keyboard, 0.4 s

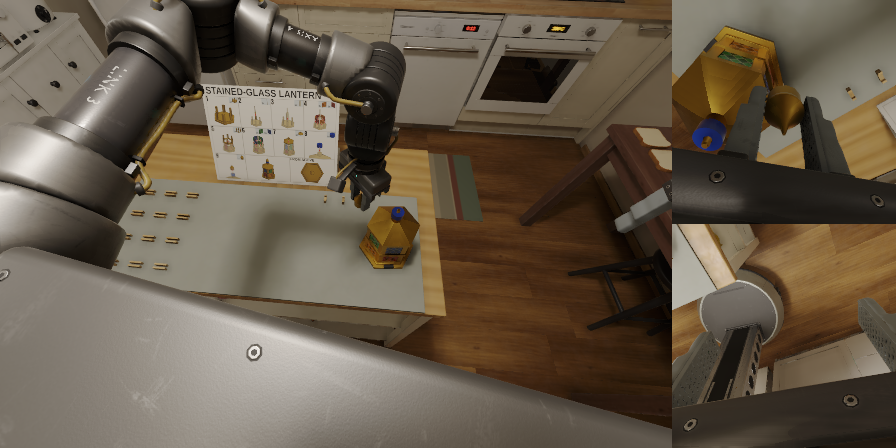R 455 318 177, 0 100 0, 97 0 -26, 110. L 56 513 370, 0 100 0, -57 0 82, 28. Base. Head 15 59. Camera 751, 0 86 51, 100 0 0

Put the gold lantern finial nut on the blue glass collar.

L> d75 r10 s9 q13 x28
